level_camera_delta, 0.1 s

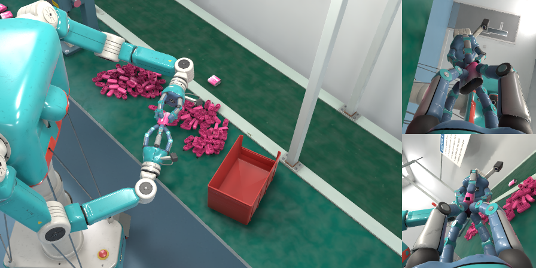R -89 1225 1023, 19 -26 95, -11 95 29, 12, tips 0 -12 123, 10 0 122, 0 13 123, -14 0 124. L -80 1218 1066, -29 12 -95, 78 -55 -30, 33, tips 0 24 122, 10 0 121, 0 -23 122, -14 0 122. Camera 1376, 3 77 63, 100 -3 0

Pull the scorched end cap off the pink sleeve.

R500496511490507501501t500500499i505500503m500501501r500500501 L495501488500501500485t500472483i465500469m500539471r538500466
